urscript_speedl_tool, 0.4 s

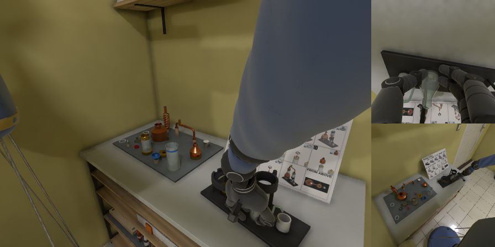R 172 494 436, 26 92 29, -73 0 68, 25, tips 0 -24 177, 15 23 178, -15 23 178. Base. Camera 535, -2 38 92, 100 5 0

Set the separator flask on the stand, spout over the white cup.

speedl(in_tool([-0.013, -0.005, 0.008, -0.02, 0.00, -0.04]), a=5)
rq_move(214)
set_thumb([0.000, 0.000, 0.000])
set_index([0.000, 0.000, 0.000])
set_middle([0.000, 0.000, 0.000])
set_base([0.000, 0.000, 0.000])
